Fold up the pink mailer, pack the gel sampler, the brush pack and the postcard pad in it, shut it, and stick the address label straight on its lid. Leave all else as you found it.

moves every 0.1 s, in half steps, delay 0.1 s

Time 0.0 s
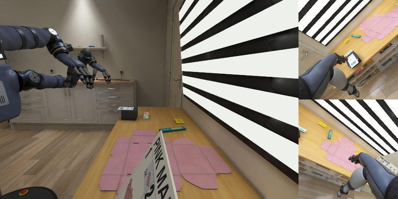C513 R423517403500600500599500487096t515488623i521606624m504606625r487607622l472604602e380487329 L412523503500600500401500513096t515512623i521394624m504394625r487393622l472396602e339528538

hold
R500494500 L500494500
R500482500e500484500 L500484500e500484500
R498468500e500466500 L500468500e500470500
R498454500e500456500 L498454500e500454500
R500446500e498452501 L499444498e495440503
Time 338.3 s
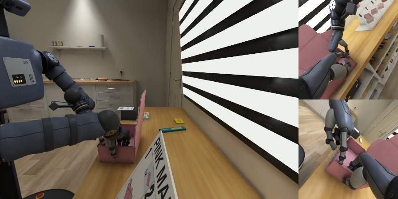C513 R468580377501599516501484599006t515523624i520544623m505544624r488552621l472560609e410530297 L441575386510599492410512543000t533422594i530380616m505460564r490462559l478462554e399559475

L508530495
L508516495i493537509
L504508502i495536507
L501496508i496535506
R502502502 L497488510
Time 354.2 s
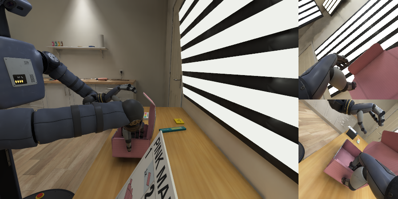C513 R482571376499599516494484599012t516521624i520547625m504548623r489553619l473556609e419526307 L478536425593537501463593499057t515488625i521415626m504416625r487415622l473417611e397549499

R498466498t499480500i500536498m500531502r499527502l500523502 L490500549500500526500t500503500i500500499m500499500l499496499
R498468496t499483500i500527499m500521501r499526501l500521500 L494498553500500526500t500503500i500499500
R496474494t500492500i500513500m500518500r500515501l501513499 L496498554500500528500
R493476492t500501501m500510500r500508500l501507499 L496500556500500530500
R489478489t500505501 L496502558500502530500l499497499
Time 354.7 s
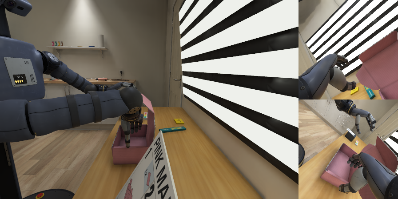C513 R481563376499599516494484599071t515500624i521588625m504585625r488587622l473587609e419523304 L476536439580559501441580499059t515490625i521415626m504416625r487415622l473415610e393540512

R485480481t500504500l500501500 L500502560500502528500e482442551
R478482474l499502499 L507504564500500528500
R472484468e479488463 L513510565500500528500
R469486466 L519516569500502528500
R469490466l501499501 L525520572500502528500
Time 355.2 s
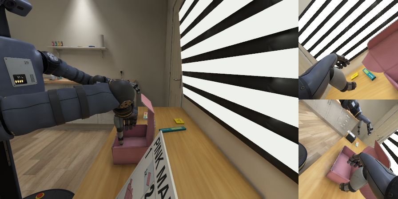C513 R475557368499599516494484599068t515505624i521588625m504588625r488589621l472590608e414520295 L478539457560580500420560501060t515491625i521415626m504416625r487415622l473415610e386523526

R472494468 L529526574500500528500
R474498472 L531528574500500528500
R474498474l499501500 L533532574500502528500
R474498474 L535536574500502528500
R474500474 L535536572500502526500
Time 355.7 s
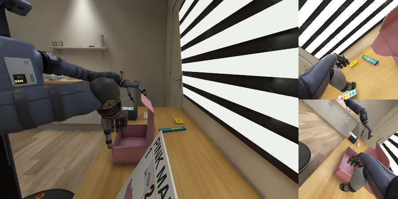C513 R467556361499599516494484599068t515505624i521588625m504588625r488589621l472590609e407519287 L486548477537593500407537502060t515491625i521415626m504416625r487415622l473415610e384514530

R474500474 L533536568500502524500
R474500476 L527536564500500524500
R474500476 L523536563500500524500
R474500478 L518536559499500520500
R474500478 L514536553501500514500
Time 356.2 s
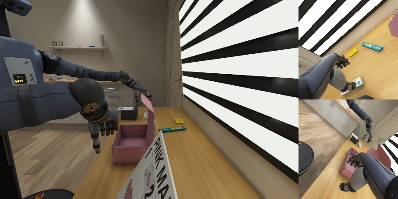C513 R461556355499599516494484599068t515505624i521588625m504588625r488589621l472591609e401519282 L492557493517599499401517503060t515491625i521415626m504416625r487415622l473415610e387513530

R476502480 L512538549501500512500e512498495
R478502480 L511538547501500512500
R479502481 L511536545501500512500
R479500483 L509538541501498510500
R481500485 L507536538501498510500
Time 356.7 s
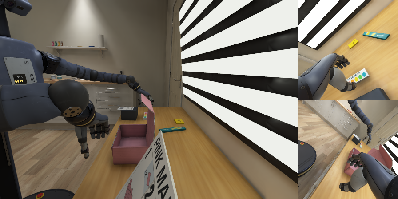C513 R455557349499599516494484599068t515505624i521588625m504588625r488589621l472591609e394517277 L495567506505600499400505503060t515491625i521415626m504416625r487415622l473415610e391513527

R483500485 L504532532501500508500
R489500491 L503518520500500504500
R496500496
hold
hold
hold
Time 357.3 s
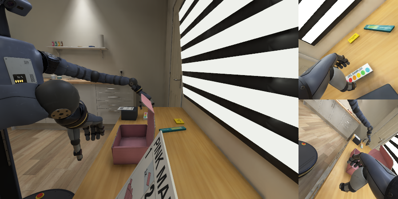C513 R452557347499599516494484599068t515505624i521588625m504588625r488589621l472591609e391516274 L496573512500600499400500502060t515491625i521415626m504416625r487415622l473415610e393515525

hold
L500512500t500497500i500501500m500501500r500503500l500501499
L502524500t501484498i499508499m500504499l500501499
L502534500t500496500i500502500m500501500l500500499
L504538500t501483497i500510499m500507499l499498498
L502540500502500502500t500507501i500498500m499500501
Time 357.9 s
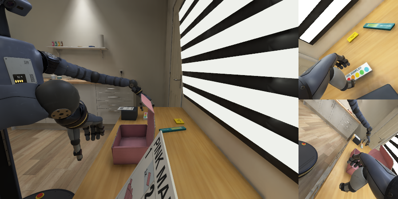C513 R452557347499599516494484599068t515505624i521588625m504588625r488589621l472591609e391516274 L496578512500600500400500502048t515482624i521420625m505418625r488417622l474419611e394518524

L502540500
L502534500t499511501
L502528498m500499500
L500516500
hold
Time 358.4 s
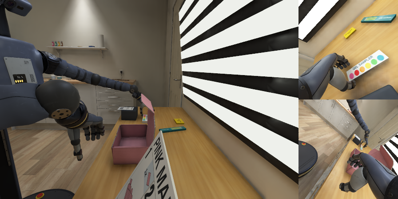C513 R452557347499599516494484599068t515505624i521588625m504588625r488589621l472591609e391516274 L497588511499600500400499502054t515488624i521418625m504418625r488417622l473416609e396521522

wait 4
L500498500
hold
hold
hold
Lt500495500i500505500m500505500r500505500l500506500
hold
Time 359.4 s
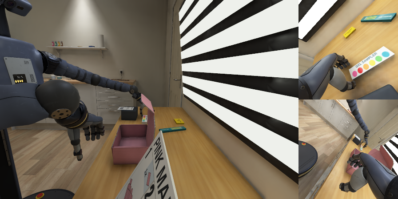C513 R452557347499599516494484599068t515505624i521588625m504588625r488589621l472591609e391516274 L497588512500600500400500502053t515487624i521419625m504419625r488418622l473417609e396521522

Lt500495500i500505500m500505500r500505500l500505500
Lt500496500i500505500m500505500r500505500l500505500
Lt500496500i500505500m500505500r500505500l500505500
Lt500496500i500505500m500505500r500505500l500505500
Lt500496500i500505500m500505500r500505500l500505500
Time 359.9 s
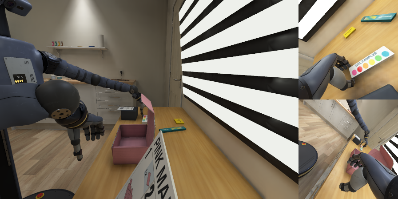C513 R452557347499599516494484599068t515505624i521588625m504588625r488589621l472591609e391516274 L497588512500600500400500502039t515481624i521427625m504427625r488426622l473426609e396521522

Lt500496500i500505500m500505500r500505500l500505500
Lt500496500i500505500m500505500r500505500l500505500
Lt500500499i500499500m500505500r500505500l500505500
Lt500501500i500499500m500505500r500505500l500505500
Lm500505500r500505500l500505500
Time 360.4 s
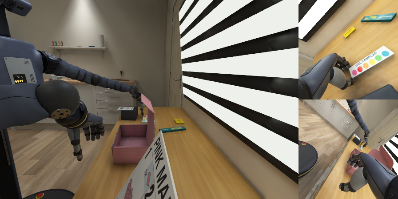C513 R452557347499599516494484599068t515505624i521588625m504588625r488589621l472591609e391516274 L497588512500600500400500502029t515477624i521431625m504434625r488434622l473433609e396521522

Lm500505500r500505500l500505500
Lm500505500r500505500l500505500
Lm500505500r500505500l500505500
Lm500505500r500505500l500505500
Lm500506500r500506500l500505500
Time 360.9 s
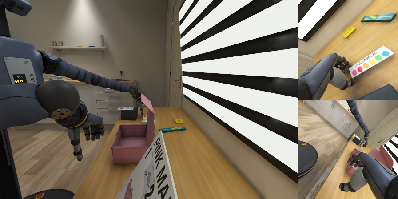C513 R452557347499599516494484599068t515505624i521588625m504588625r488589621l472591609e391516274 L497588512500600500400500502028t515479625i521430625m504442626r488441622l473441609e396521522

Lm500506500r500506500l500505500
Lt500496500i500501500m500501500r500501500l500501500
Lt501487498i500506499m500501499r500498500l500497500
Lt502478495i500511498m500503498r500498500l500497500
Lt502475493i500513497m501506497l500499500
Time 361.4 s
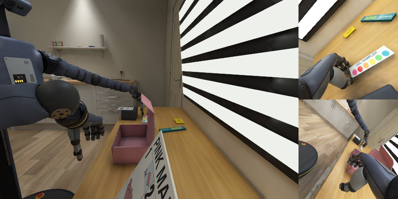C513 R452557347499599516494484599068t515505624i521588625m504588625r488589621l472591609e391516274 L497588512500600500400500502016t515472624i521433625m504447625r488445622l473443609e396521522

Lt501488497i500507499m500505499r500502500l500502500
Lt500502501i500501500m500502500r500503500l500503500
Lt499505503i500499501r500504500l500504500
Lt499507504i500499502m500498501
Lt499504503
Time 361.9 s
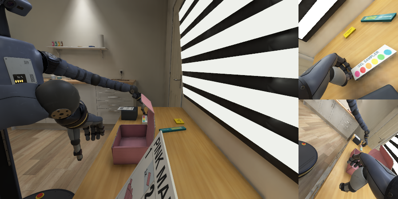C513 R452557347499599516494484599068t515505624i521588625m504588625r488589621l472591609e391516274 L497588512500600500400500502000t516461622i521441624m504452624r487448622l473446609e396521522

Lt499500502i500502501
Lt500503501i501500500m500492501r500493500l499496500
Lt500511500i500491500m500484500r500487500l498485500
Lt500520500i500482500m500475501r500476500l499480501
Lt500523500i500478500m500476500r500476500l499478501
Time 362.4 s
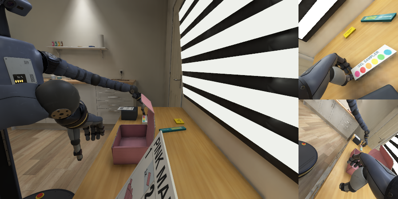C513 R452557347499599516494484599068t515505624i521588625m504588625r488589621l472591609e391516274 L497588512500600500400500502015t515468624i521437625m504439625r487440622l471438609e396521522

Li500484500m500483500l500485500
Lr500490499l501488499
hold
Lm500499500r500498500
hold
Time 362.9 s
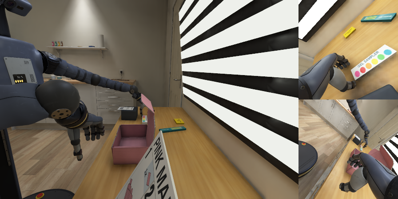C513 R452557347499599516494484599068t515505624i521588625m504588625r488589621l472591609e391516274 L497588512500600500400500502055t515488624i521418626m504418625r487417621l472416609e396521522

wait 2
L497490492500496500500
L495482480498492498500
L492482469498492498500
L491488461500494500500
L495494452e504496500
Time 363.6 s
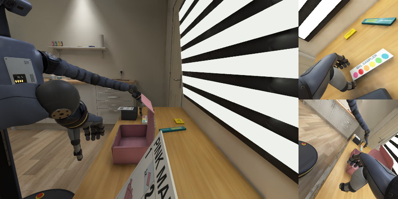C513 R452557347499599516494484599068t515505624i521588625m504588625r488589621l472591609e391516274 L496585508500600499400500498055t515489624i521418626m504418625r487417622l472415609e394520523

L498498448
L498502450
L499506454
L497514464
L500520470
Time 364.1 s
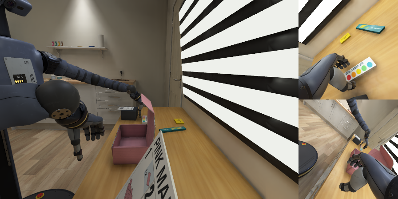C513 R452557347499599516494484599068t515505624i521588625m504588625r488589621l472591609e391516274 L495585495500600500400500497055t515489624i521418626m504418625r487417622l472415609e396521521

L501516480
hold
hold
Lt500497500i500502500m500503500r500502500l500502500
Lt500489500i500511500m500511500r500511500l500510500
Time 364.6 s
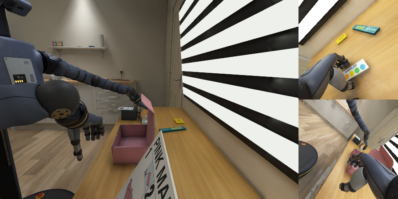C513 R452557347499599516494484599068t515505624i521588625m504588625r488589621l472591609e391516274 L495588491500600500400500497055t515489624i521418626m504418625r487417622l472415609e397523520

Lt500492500i500509500m500508500r500509500l500507500
L500500500t500491499i500505500m500502500l500506500
Lt500500499i500502500m500502500r500502500l500501500
Lt500497500i500503500m500504500r500503500l500504500
Lt500491499i500507499m500504499
